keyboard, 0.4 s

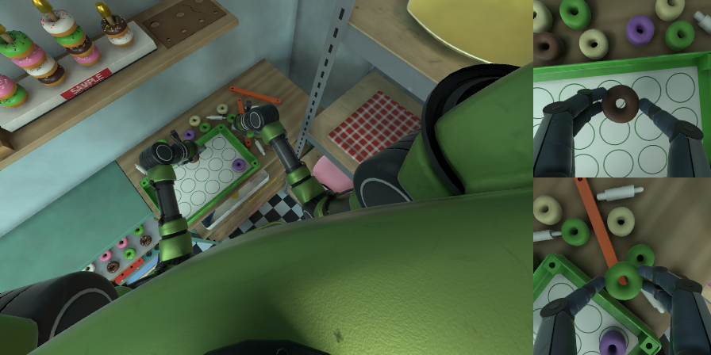R -76 775 481, 1 94 35, 100 1 -7, 45, tips 0 -32 145, 12 29 146, -12 33 146. L -301 778 366, -17 94 30, 86 0 51, 44, tips 0 31 145, 12 -29 146, -12 -33 147. Base. Camera 848, 0 94 33, 100 0 0

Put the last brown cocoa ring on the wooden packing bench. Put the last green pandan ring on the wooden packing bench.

R> d50 f3 w43 e9 x15 L> a54 w80 q14 x15
